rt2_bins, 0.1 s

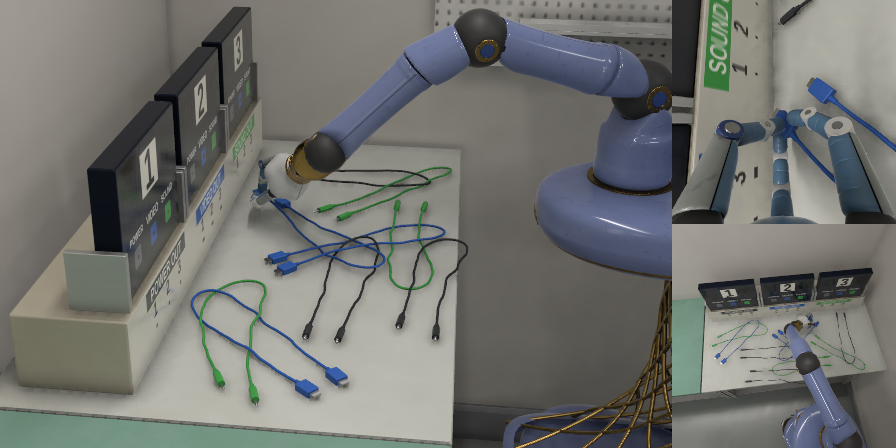R 748 25 847, 58 -57 -59, -42 41 -81, 10, tips 0 -7 141, 16 4 144, -16 4 144. Base. Camera 327 1836 1645, 14 -90 -42, -99 -16 1

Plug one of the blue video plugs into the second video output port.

0 128 130 128 128 128 131 255 128 128 128 128 128 128 128 128 128 128 128 128
